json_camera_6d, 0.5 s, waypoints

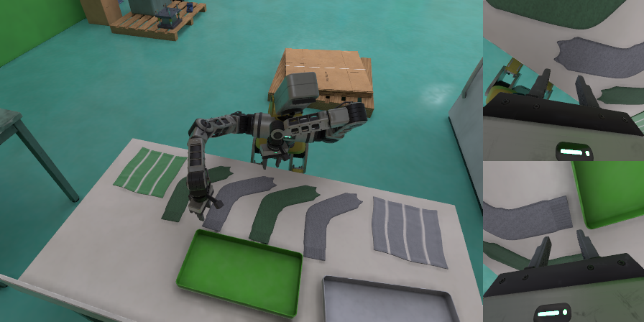R -143 199 1075, 3 63 77, -35 73 -59, 50. L 133 20 1236, -5 68 73, -97 14 -19, 50. Base. Camera 1822, 0 -68 -74
{"right": {"position": [-0.143, 0.199, 1.075], "rotation": [0.935, 0.256, -0.245, -0.353, 0.729, -0.587], "gripper": 0.050}, "left": {"position": [0.133, 0.020, 1.236], "rotation": [0.234, 0.718, -0.655, -0.971, 0.141, -0.192], "gripper": 0.050}, "base": [0.000, 0.000, 0.000]}

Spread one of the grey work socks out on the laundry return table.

{"right": {"position": [-0.142, 0.199, 1.075], "rotation": [0.935, 0.257, -0.243, -0.353, 0.728, -0.588], "gripper": 0.050}, "left": {"position": [0.133, 0.020, 1.236], "rotation": [0.224, 0.719, -0.658, -0.973, 0.132, -0.187], "gripper": 0.050}, "base": [0.020, 0.000, -0.036]}
